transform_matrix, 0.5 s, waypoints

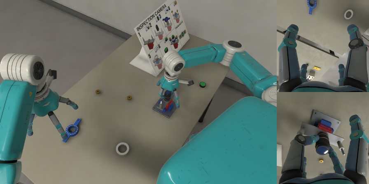R 412 -145 104, 1 0 -100, 12 99 0, 26, tips 0 -20 123, 77 0 122, 0 19 123, -75 0 121. L 441 336 342, 0 0 -100, 0 -100 0, 126, tips 0 73 123, 73 0 123, 0 -73 123, -73 0 123. Camera 17 344 897, 49 -39 -78, -62 -78 0
right matrix: -0.993 0.117 0.006 0.412 0.117 0.993 0.003 -0.145 -0.005 0.004 -1.000 0.104; gripper: 0.026; thumb: 0.000 -0.020 0.123; index: 0.077 0.000 0.122; middle: 0.000 0.019 0.123; ring: -0.075 0.000 0.121
left matrix: 1.000 0.000 -0.002 0.441 0.000 -1.000 0.000 0.336 -0.002 0.000 -1.000 0.342; gripper: 0.126; thumb: 0.000 0.073 0.123; index: 0.073 0.000 0.123; middle: 0.000 -0.073 0.123; ring: -0.073 0.000 0.123

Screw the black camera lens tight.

right matrix: -0.606 0.796 0.005 0.412 0.796 0.606 -0.003 -0.144 -0.005 0.002 -1.000 0.104; gripper: 0.012; thumb: 0.000 -0.009 0.117; index: 0.076 0.000 0.122; middle: 0.000 0.003 0.115; ring: -0.076 0.000 0.122
left matrix: 1.000 0.001 -0.002 0.441 0.001 -1.000 0.000 0.336 -0.002 0.000 -1.000 0.342
